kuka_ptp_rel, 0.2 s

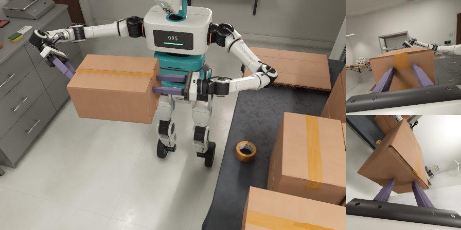R joints 87 70 -60 76 -45 78 -107, 545 -319 503, 39 81 -44, 69 6 72, 63. L joints 68 49 -55 97 -33 46 -63, 509 33 506, 10 -99 -1, -99 -10 0, 64. Torso joints 402. Base. Camera 1356 376 1248, -66 -22 -71, -27 96 -6

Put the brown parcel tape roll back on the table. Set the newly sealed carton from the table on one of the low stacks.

R: PTP_REL {A1 -0.07, A2 -0.02, A3 0.00, A4 -0.24, A5 0.08, A6 0.10, A7 -0.19}
R: GRIP(63.9)
L: PTP_REL {A1 0.11, A2 -0.14, A3 -0.12, A4 -0.07, A5 -0.12, A6 -0.06, A7 0.10}
L: GRIP(64.0)
SET_base({forward 6.0, left 0.9, turn_left -0.27})
